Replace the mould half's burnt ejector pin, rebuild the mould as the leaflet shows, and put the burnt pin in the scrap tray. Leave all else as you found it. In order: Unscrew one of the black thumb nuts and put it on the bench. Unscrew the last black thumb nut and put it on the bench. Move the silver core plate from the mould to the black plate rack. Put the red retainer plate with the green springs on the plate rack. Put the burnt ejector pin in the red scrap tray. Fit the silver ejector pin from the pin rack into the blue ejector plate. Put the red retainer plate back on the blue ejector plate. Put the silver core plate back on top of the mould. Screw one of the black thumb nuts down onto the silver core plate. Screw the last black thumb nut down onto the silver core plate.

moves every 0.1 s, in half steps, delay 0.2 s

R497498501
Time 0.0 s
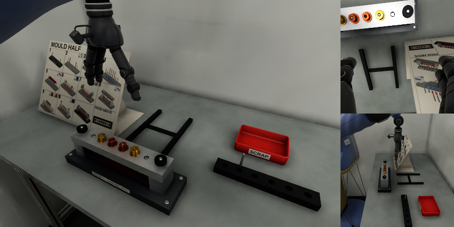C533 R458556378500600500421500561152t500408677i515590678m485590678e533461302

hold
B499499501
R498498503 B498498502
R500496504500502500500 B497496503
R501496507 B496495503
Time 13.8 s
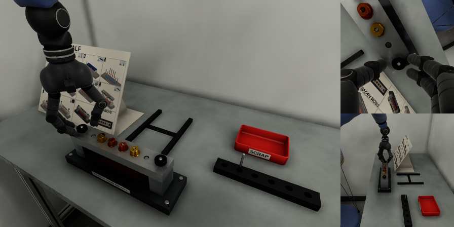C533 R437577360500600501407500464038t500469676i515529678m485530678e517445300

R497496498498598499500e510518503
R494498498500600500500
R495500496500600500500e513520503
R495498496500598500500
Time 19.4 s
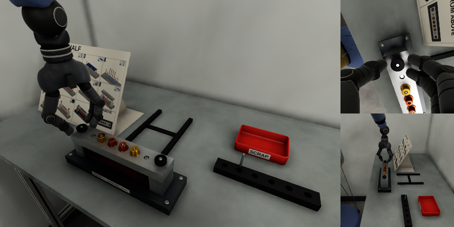C533 R437576359500600500579500562037t500469677i515529678m485529678e501426296

R496498499500600500500
R497498500500600500500e521522506
R499498502501598498500
R499500502501598498500
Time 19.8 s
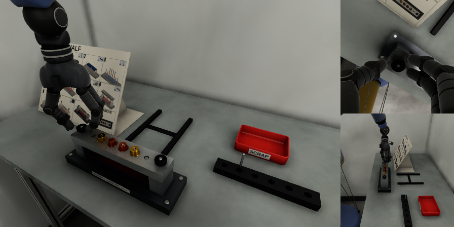C533 R436576359499600500600501494038t500469677i515529678m485530678e505430297

R497500500500598500500e518524506
R497498500500598500500
R499498502500598500500
R499498502500598500500e518522504
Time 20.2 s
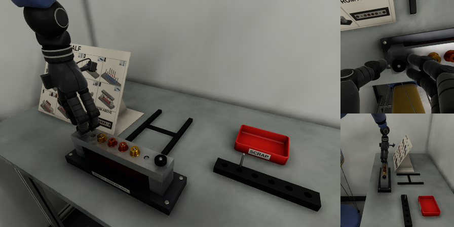C533 R436577360500600500570500429038t500469677i515529678m485530678e509435298

R500498500500600500500
R498496499500600500500
R498498499500598500500e515520504
R501498498498598499500
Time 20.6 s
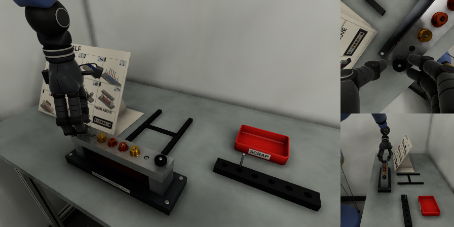C533 R437577360499600500505500400038t500469677i515529678m485530678e512439299

R498498499498598499500
R498498499500598500500e516522502
R500498497500598500500
R500496497500598500500e513520503
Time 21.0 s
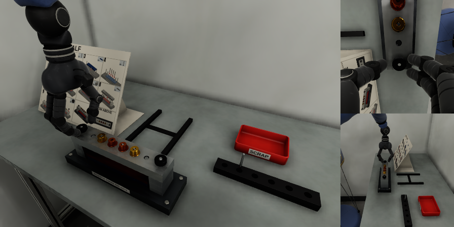C533 R437577360500600500438500422038t500469677i515529678m485530678e516443300

R498498499500598500500
R497498498500600500500e512520504
R497498498498600499500
R497498498498598499500e510518503
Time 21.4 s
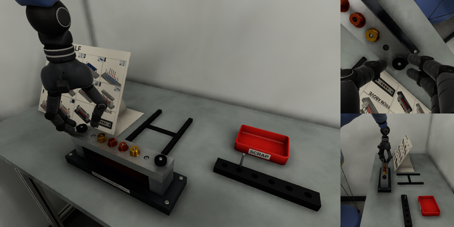C533 R438577360500600500401500483038t500469677i515529678m485530678e518447300

R495500496500598500500
R495498496500598500500
R497498498500598500500e512520504
R497498498500598500500
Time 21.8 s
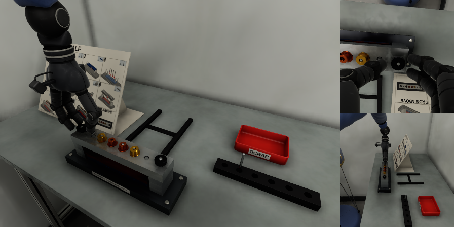C533 R438577359500600500415500553038t500469677i515529678m485530678e520451301

R495498496500600500500e509516502
R494500498500584500500t500507500i500494500m500494500
R496500499500548500500t500513500i500489500m500488500
R497502498500518500500t500513500i500488500m500488500
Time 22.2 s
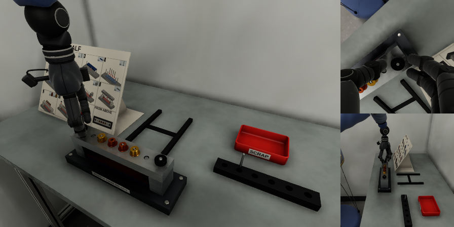C533 R437577359500600500464500593038t500469677i515529678m485530678e522454302

Rt500508500i500488500m500488500
Rt500503498i500501499m500501499
Rt500508496i500497498m500499498
R497500500t500513493i500493496m500495496
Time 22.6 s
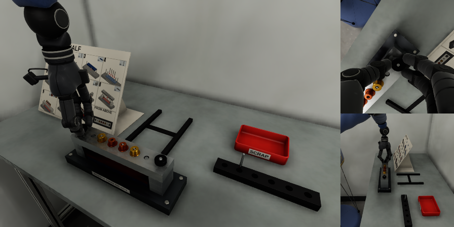C533 R437577359500600500486500599018t500478678i515519679m485519679e523455302

R497498500500484500500t500514494m500493497
R499498502501446498500t500515494i500490496m500492497
R498498503501414498500t500514495m500492498e495486496
R498498503500402500500i500490497
